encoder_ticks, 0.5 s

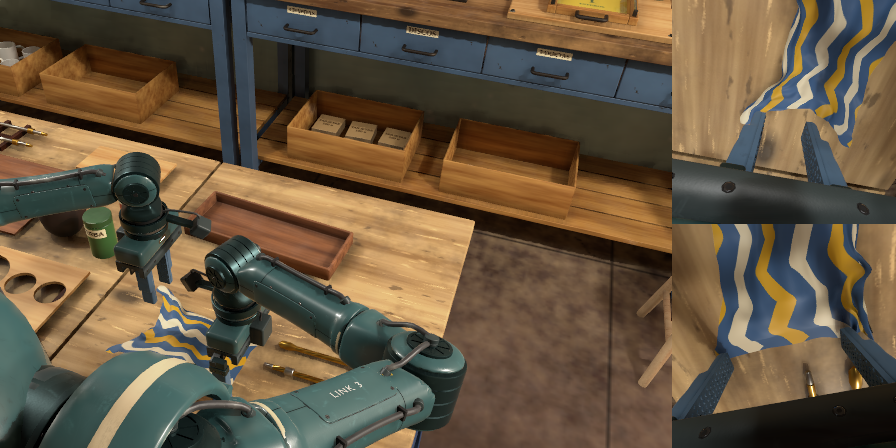R joints 66 32 -86 102 68 -86 -19, 418 -100 13, 0 0 -100, 100 -1 0, 108. L joints 65 22 -72 89 66 -97 -28, 479 75 62, 0 0 -100, -100 -1 0, 37. Torso joints 387. Base. Camera -148 -415 816, 74 23 -63, 33 -94 4
2794,2409,1073,3209,2821,1070,1828,108,2785,2300,1230,3055,2801,947,1726,37,387,0,0,2048

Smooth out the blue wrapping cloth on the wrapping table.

2791,2408,1070,3203,2820,1071,1826,108,2772,2295,1225,3123,2799,923,1787,46,386,0,0,2048
